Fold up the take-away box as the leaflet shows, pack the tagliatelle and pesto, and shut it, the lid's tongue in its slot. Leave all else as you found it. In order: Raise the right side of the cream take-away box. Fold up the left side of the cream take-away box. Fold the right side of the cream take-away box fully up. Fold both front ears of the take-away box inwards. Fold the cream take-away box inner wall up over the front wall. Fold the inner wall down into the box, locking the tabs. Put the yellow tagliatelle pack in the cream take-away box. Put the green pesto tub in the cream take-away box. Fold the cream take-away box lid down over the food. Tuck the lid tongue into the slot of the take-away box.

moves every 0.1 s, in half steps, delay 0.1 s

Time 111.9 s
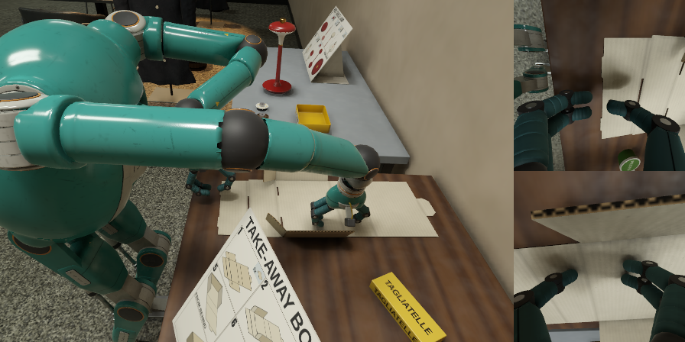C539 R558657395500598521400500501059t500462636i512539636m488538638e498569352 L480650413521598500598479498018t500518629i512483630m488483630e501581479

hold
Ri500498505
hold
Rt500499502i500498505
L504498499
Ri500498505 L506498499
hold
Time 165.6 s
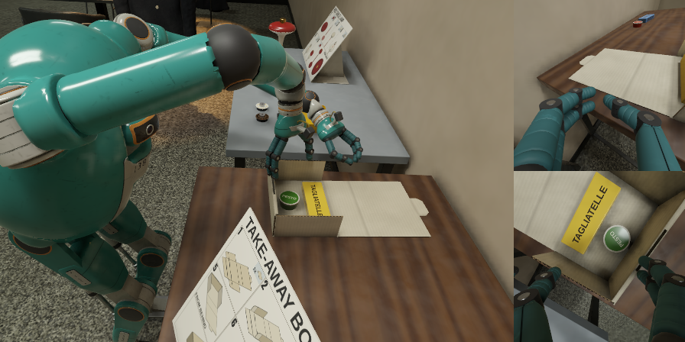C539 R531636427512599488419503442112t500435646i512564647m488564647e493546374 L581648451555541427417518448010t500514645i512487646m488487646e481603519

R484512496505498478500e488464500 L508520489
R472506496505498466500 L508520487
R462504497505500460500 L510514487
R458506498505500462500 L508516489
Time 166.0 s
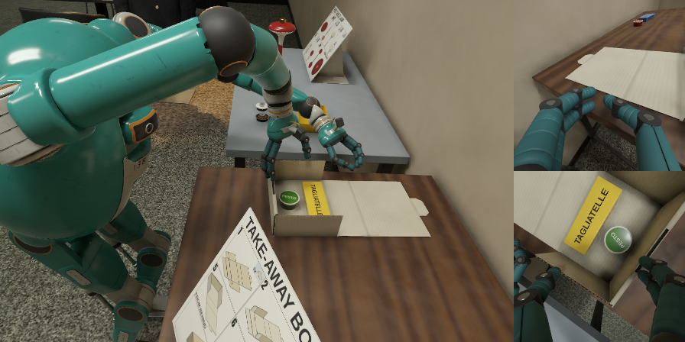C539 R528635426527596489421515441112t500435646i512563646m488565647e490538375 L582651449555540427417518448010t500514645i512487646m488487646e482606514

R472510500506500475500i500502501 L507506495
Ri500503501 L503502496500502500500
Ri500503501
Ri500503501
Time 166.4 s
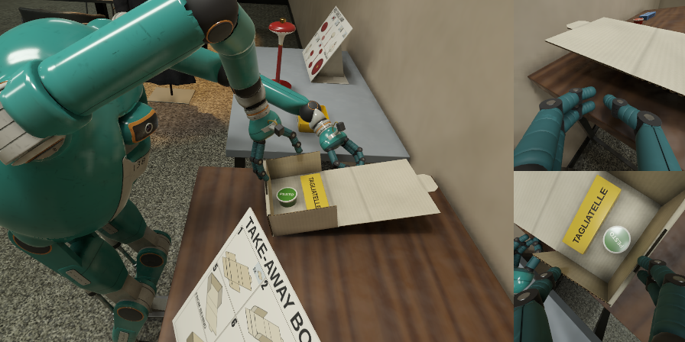C539 R523633426543590489425528441111t500435646i512562646m488564647e484530379 L583653447554540426416518448010t500514645i512487646m488487646e483608512

Ri500504501
L502498502
Ri500504500 L504498503
Ri500504500 L506498503
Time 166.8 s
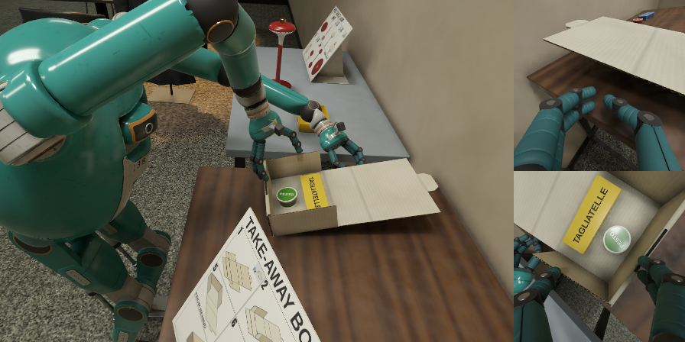C539 R523633426542590489424528441112t500435646i512563647m488564647e484530379 L583653447554540426416518448010t500514645i512487646m488487646e483608512

hold
hold
hold
Ri500504499 L502500470
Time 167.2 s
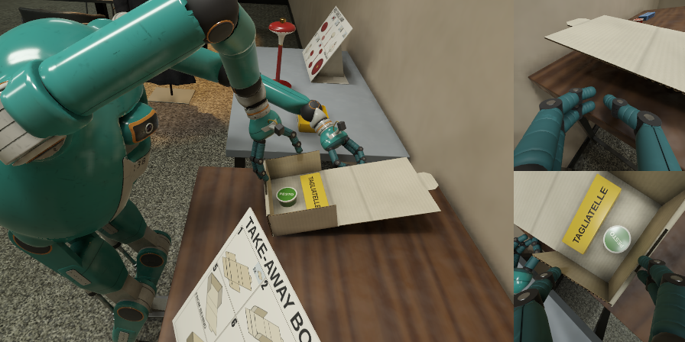C539 R523633426542590489424528441112t500435646i512563647m488564647e484530379 L583653448554540426416518448010t500514645i512487646m488487646e483608511

L502500442
R505518497504502503500i500504499 L500502441
R510520499501502508500 L501502462
R518524500495502520500 L503500480e508494499
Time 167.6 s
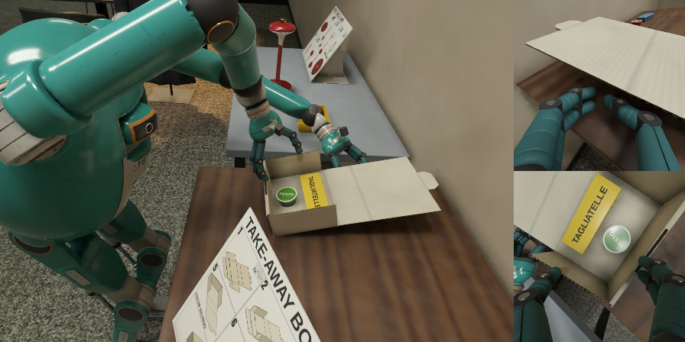C539 R523634426541591488424526441112t500435646i512563647m488564647e485531379 L583653439554540426416518449010t500514645i512487646m488487646e485608508

R522528501494502529500m500499500 L501494492502502498500t500503500i500497500m500497500e507492505
R520526501496502526500i500504500 L499490496512510486500e501494504
R512526500499502520500 L497478492522522471500t500506500i500496500m500496500e502492502
R508524499500500518500t500502500 L493482491527528465500t500506500i500496500m500497500e504492503
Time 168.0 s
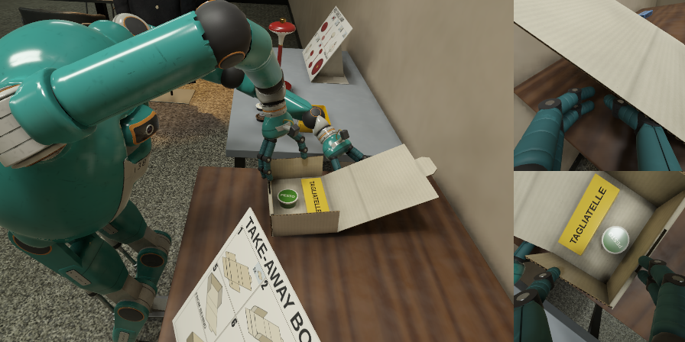C539 R527636426524595482420509441114t500434645i512564647m488565646e489540378 L584652436554540426416525452013t500516645i512485646m488485646e486607508

R508526499500500518500m500498500 L491482491529530464500t500507500i500496500m500496500e503492505
R512526500499502520500 L487474490537540455500t500514500i500490500m500490500e504486503
R510528497501502522500t500503501i500504499 L482470487542552447500t500509500i500495500m500495500e508482501
R507530495500500518500i500500499 L475468491540556443500t500516499i500489500m500489500e505482505
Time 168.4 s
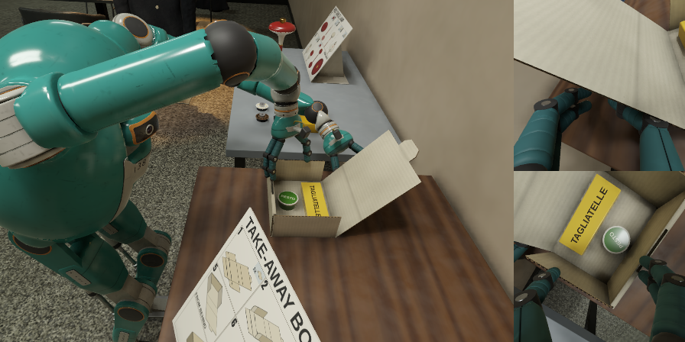C539 R529637427512598482419499442114t500435645i512566647m488565646e492546378 L581647434548542423421558483026t500523645i512480646m488480646e487606508

Ri500497500 L471468494536556444500t500510500i500495500m500495500e503486510
R501530494495500507500 L475466494527552453500t500513500i500486500m500488500e503484506
R499526494495502503500t500498502m500499501 L479472493519546464500t500502501i500489500m500493500
R499520494497502494500 L481472491517542468500t500506500i500481499m500487500
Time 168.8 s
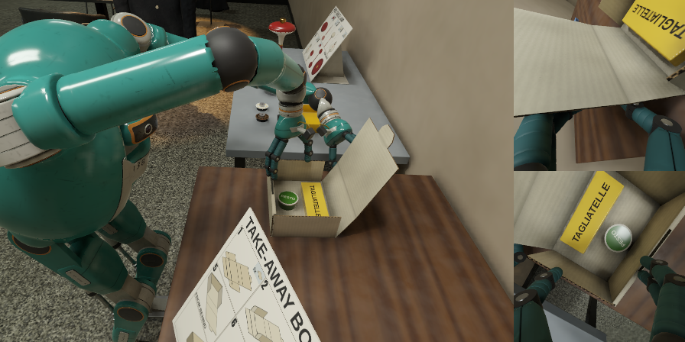C539 R530637427510598486419500441111t500437645i512565646m488565646e492547376 L574640432533547418453583528050t500538645i512471647m488471646e487603509

R497514494499500480500t500494501i500501501m500501501 L479476493515540468500t500501500i500487499m500493500
R494506497498496471500 L475480494510538471500t500509500i500481498m500487500
R492504501498492467500t500495499i500500502m500501502 L473482494508534475500t500504500i500490499m500495500
R494502503501490466500t500496499i500503502m500503502 L471486492505532476500t500511500i500484498m500488500
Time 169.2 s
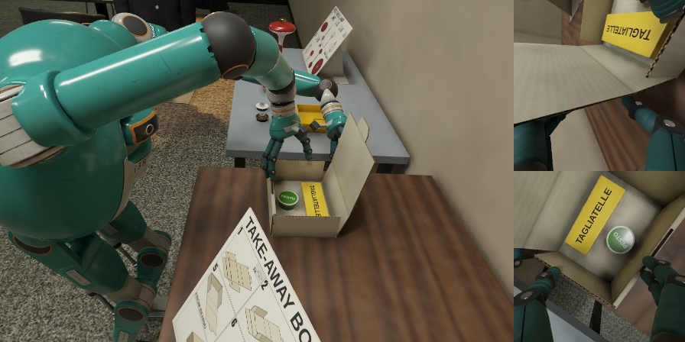C539 R530636427520597485419508441118t500433646i512568645m488568646e490542377 L570635431520549415481587546066t500541645i512455646m488461647e489601508

R493500505503488466500 L469490490503530480500t500509500i500487499m500490500
R493500505501488466500t500495500i500505501m500503501e466460540 L469494490497528494500
R492502503501490466500t500496500i500505500e465468546 L471494492490526503500i500495500m500496500
R490502501501494464500e475482537 L475494492485532492500i500500501
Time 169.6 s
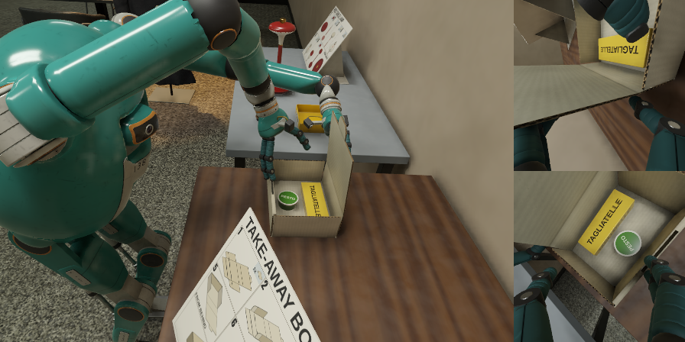C539 R528633429545588486429526435126t500428645i512572647m488575646e484533384 L562632428505548413508587549093t500553646i512437645m488448647e489601507

R490502499503498466500e487496524 L479492493481540473500i500503501
R494504497505498476500e496502512 L479496493483548461500i500505501
R500508498i500503499m500496501 L477504493488550456500i500506501
L479504491492546453500i500506501
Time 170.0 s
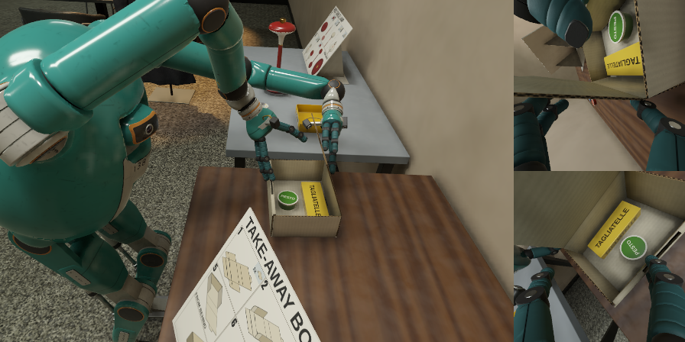C539 R526631429563577486437539432126t500425646i512573648m488577646e480530389 L556630427486539409534588532094t500554646i512439646m488447647e492602499

Ri500503498m500495502 L479516493496542453500i500505501e514490472
Ri500504498m500495502 L482514496496538453500i500506501e510492485
Ri500504497m500495502 L486514496498530457500i500506500
Rm500494502 L490510497503520466500
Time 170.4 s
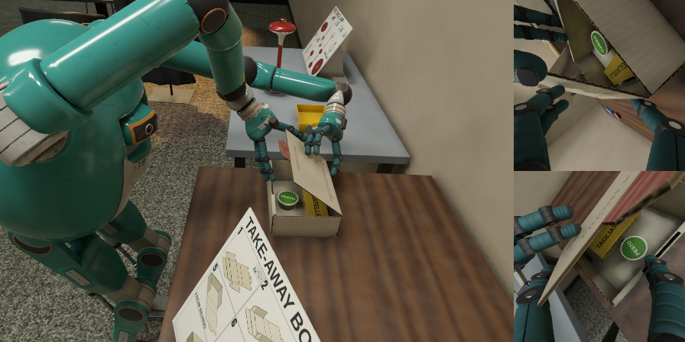C539 R526631429563576486438539432126t500425646i512573648m488576646e480530389 L551632426472542414569571512092t500554646i512444647m488447647e495599492

Ri500505497 L494510499505510476500i500504500
Rm500493502 L498508502504504488500i500503500
hold
L502502500
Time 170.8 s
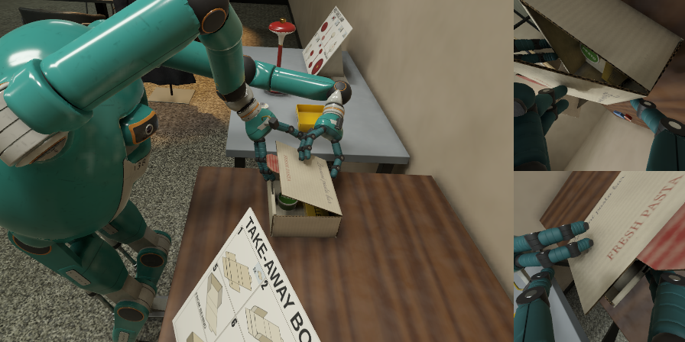C539 R526631429563576486438540432126t500425646i512573647m488576646e480530389 L549633425472549418582557506090t500554646i512447646m488447647e495599494

Rm500492503
Ri500506498
R502504498 L502502498500500498500
R502498498m500491503
R502490498 L502502498500500498500
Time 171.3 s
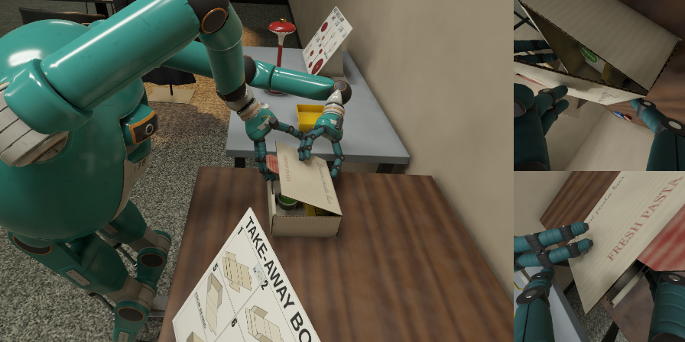C539 R526631429563576487438540432126t500425646i512573647m488576646e480530389 L550633425472549418582557506090t500554646i512447646m488447647e495599494

R500482498 Li500502501
R486470498m500492503 L500502500500500498500
R470460496502502500500t500503500i500496501m500495501e498476473 L498504500
R461456476501510508500t500506502i500492503e500472456 L496504497501502494500i500500501
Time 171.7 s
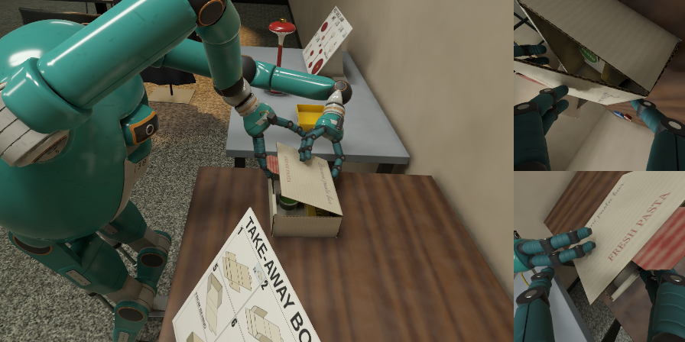C539 R524626429564576488438541433126t500425646i512578645m488568648e479527387 L550634425472550418583556506090t500554646i512448647m488447647e495599494

R464454455502518514500t500514504i500486505m500494501 L496506497503502492500i500499500
R476456456515518520500t500504499i500494500m500499498 L496508499503500492500
R490454466529514522500t500505498i500493499m500496498 L496502499501500492500
R498466473535514523500t500504497i500493498m500500498 L496504499501502492500
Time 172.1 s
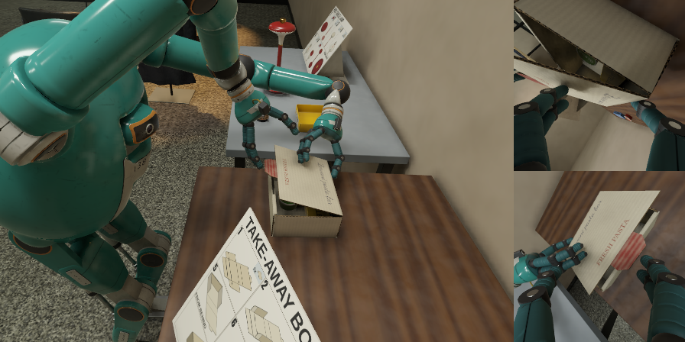C539 R518616421554584488427539444113t500435647i512567648m488564648e479519374 L549634425474552419586551506090t500554646i512448647m488447647e494600496

R503476478533514523500t500508499i500491499m500495499 L496504499503502492500i500499500
R508488483526522518500t500507500i500496500 Li500498499
R515498482518530513500t500504500i500496500m500492500 L498502500500500498500
R523504483514534512500t500506500i500495500m500495500
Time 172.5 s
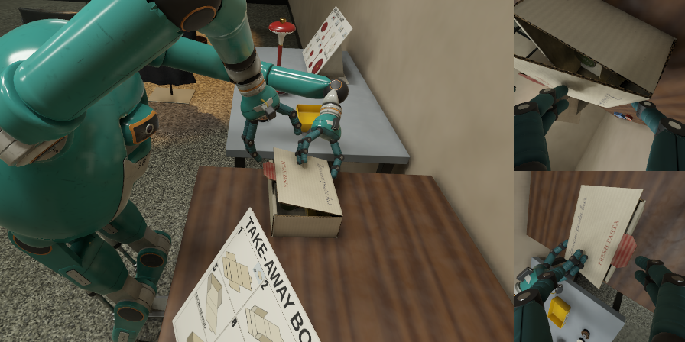C539 R518612417540592501415538464100t500442646i512559647m488559647e480519355 L549635425476555420588548506090t500554646i512447647m488447647e493600498

R527508481514534512500t500506500i500496500m500495500e508514483 L500502502
R527518481513534512500t500501500i500496500m500495500 L502502502
R522524485511532510500t500500499i500495500m500495500
R514520490507520505500t500501500
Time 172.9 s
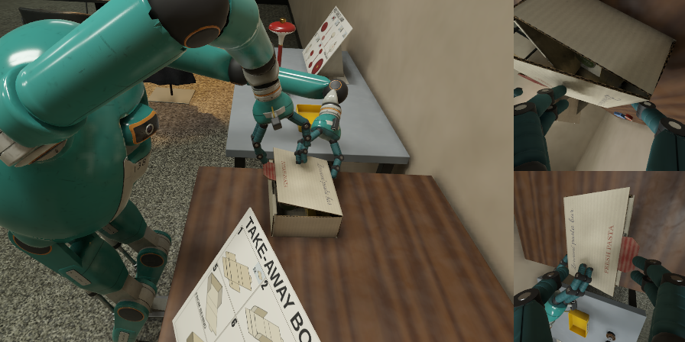C539 R523614413533594501406533488091t500446646i512555647m488554647e482522351 L549635425476554420588548506091t500554646i512446646m488447647e493601499

Li500501501
Rt500503501i500497500m500496500
Rt500510500i500492500m500491500
Rt500501500i500498500m500498500
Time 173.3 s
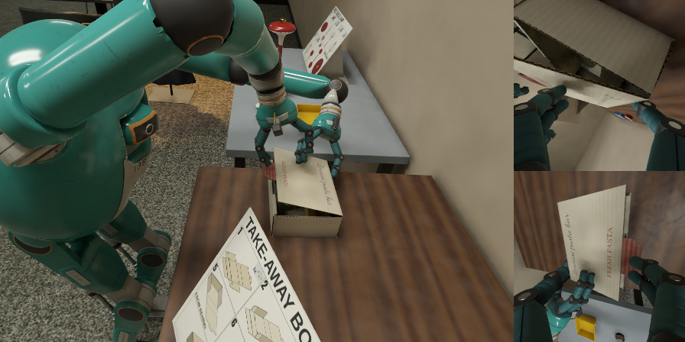C539 R525616412531595502405531497085t500448646i512550647m488549647e484524350 L549635425476554420588548506091t500554646i512446647m488447647e493600498

Ri500502500m500503500 Li500502500
Ri500504500 L498504498
L499504496
L499504496
